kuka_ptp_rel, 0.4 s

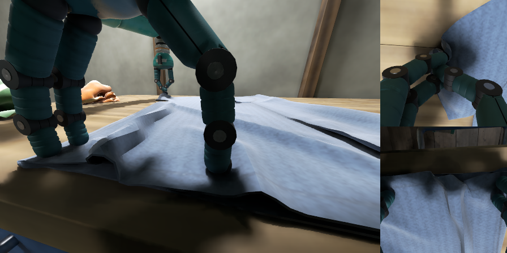R joints 142 18 -79 116 105 -79 25, 233 120 836, -1 0 -100, -21 98 0, 117, tips 0 -68 144, 12 68 146, -12 66 146. L joints 121 63 -81 40 -83 95 -73, 675 404 861, 0 2 -100, 22 -97 -1, 0, tips 0 -4 140, 12 -4 146, -12 9 140. Torso joints 313. Base. Head 25 18. Camera 171 39 879, 86 40 -31, 42 -91 0

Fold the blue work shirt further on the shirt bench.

R: PTP_REL {A1 0.16, A2 -1.03, A3 0.05, A4 -1.27, A5 0.03, A6 -0.12, A7 -0.22}
R: GRIP(126.1)
R: SET_thumb({thumb_x 0.0, thumb_y -2.1, thumb_z 1.2})
R: SET_index({index_x 0.0, index_y 4.6, index_z 1.3})
R: SET_middle({middle_x 0.0, middle_y 5.8, middle_z 0.2})
L: PTP_REL {A1 -0.01, A2 -0.02, A3 0.00, A4 -0.05, A5 0.00, A6 0.00, A7 -0.03}
